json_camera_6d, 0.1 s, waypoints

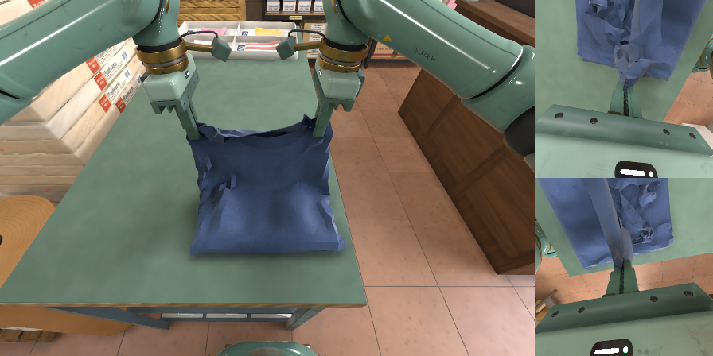R 101 -97 430, -8 66 74, 0 -75 67, 3. L -143 -92 424, 7 66 74, 0 75 -67, 4. Base. Head 0 52. Camera 1279, 0 -62 -79
{"right": {"position": [0.101, -0.097, 0.430], "rotation": [-0.997, -0.052, -0.057, 0.001, -0.746, 0.666], "gripper": 0.003}, "left": {"position": [-0.143, -0.092, 0.424], "rotation": [0.997, -0.046, -0.057, -0.003, 0.746, -0.666], "gripper": 0.004}, "base": [0.000, 0.000, 0.000], "head": [0.000, 0.906]}

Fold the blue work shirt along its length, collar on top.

{"right": {"position": [0.101, -0.100, 0.386], "rotation": [-0.997, -0.053, -0.060, 0.001, -0.757, 0.654], "gripper": 0.000}, "left": {"position": [-0.143, -0.094, 0.383], "rotation": [0.997, -0.048, -0.062, -0.004, 0.756, -0.655], "gripper": 0.002}, "base": [-0.001, 0.000, 0.000], "head": [0.002, 0.906]}
